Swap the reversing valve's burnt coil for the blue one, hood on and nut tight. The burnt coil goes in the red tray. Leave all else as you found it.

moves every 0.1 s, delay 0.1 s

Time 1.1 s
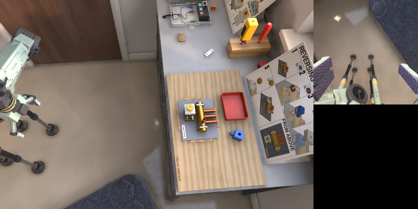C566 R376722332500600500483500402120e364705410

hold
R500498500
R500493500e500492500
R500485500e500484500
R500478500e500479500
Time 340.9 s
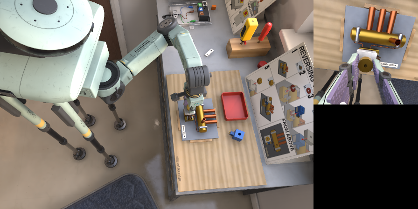C566 R533735352503600501524500403027e513713431

R501500501500487500500
R500500500500487500500
R500500500500488500500
R500500500500488500500
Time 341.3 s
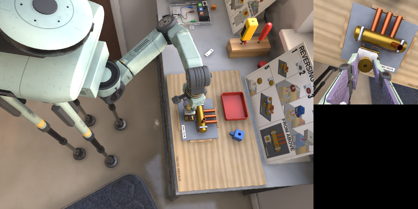C566 R534735352503600501539500408028e512711431

R500500500500487500500
R500500500500487500500
R500500500500503500500
hold
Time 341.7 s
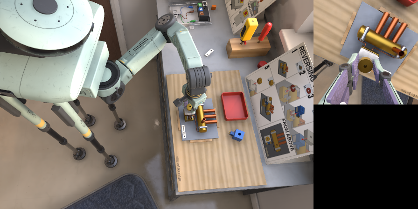C566 R534735352503600501552500415028e511709432

R500500500500504500500
hold
hold
R500500500500500500515
hold
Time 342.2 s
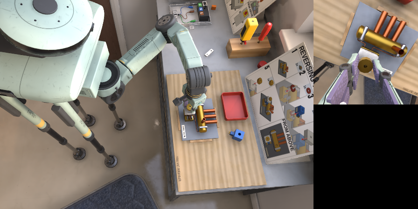C566 R534735352503600501548500412027e511710432

hold
hold
hold
hold
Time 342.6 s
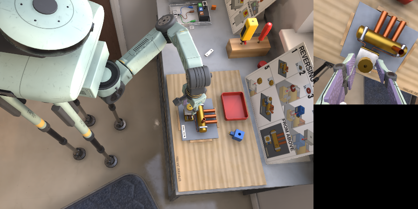C566 R534735352503600501548500412042e511710432

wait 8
R500500500500506500500e497494502
R500500500500513500500e493489504
R499500500500516501500e491486504
R499501500500516501500e490486504
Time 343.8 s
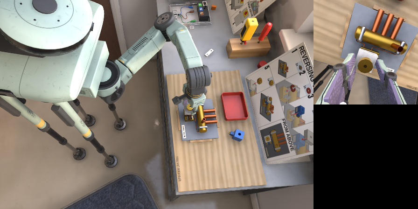C566 R534735352503600501537500407042e510707433

R500500501500516500500e491486504
R500500501500516500500e491487504
R500500500500516501500e491486503
R500501500500516501500e492489502
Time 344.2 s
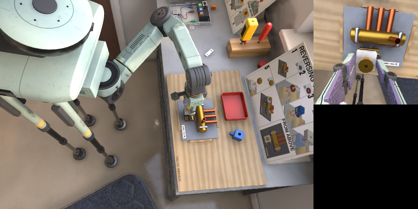C566 R534735353502600501515500401042e506702434

R500500500500516500500
R500500500500515500500e496495501
R500500500500515501500e494491501
R500500501500516501500
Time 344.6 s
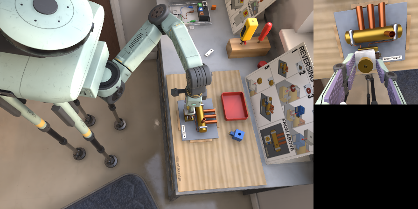C566 R534735352501600500492500400042e504699434

R500500500500516500500
R501501500500516500500e504507500
R500500500500516501500
R500500501500515501500e500500501
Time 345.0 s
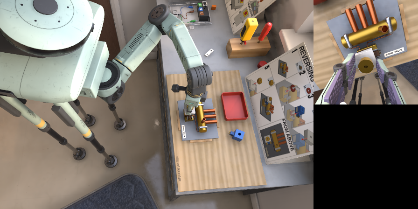C566 R534735353501600500470500405043e504699435

R500500500500510500500
hold
hold
hold
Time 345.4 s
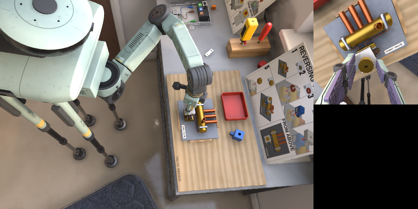C566 R534735353501600500458500409043e505699435

R500500500500500500480
R501500500
hold
hold
hold
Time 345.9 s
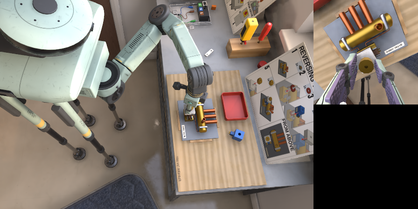C566 R534735353501600500458500409032e505699434

R500500501500498500500
R500500501500491500500
R500500501500484500500
R501500501500480500500e492487501
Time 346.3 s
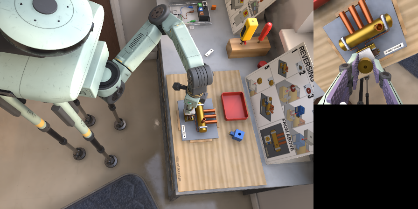C566 R534735352500600500463500407028e504699434

R501500501500478500500
R501499501500477500500
R500499501500479500500
R500499501500484500500
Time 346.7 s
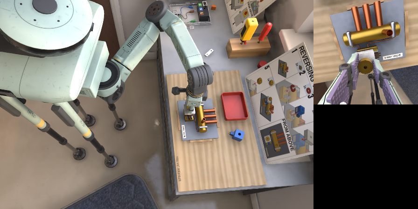C566 R534736352500600499491499400028e501694435

R499499501501489500500
R499499500501492500500
R499499500500492501500
R500500500500502500500
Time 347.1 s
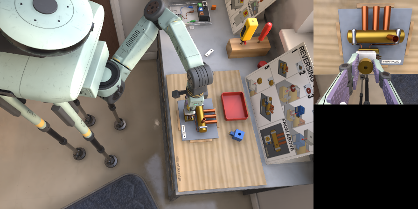C566 R534736352501600500508500400028e500691435

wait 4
R500499500
R500498500
R500497500
R500496500
R500500500
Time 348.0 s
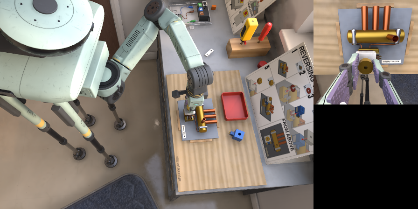C566 R534736352501600500506500400027e500692435

hold
hold
hold
hold
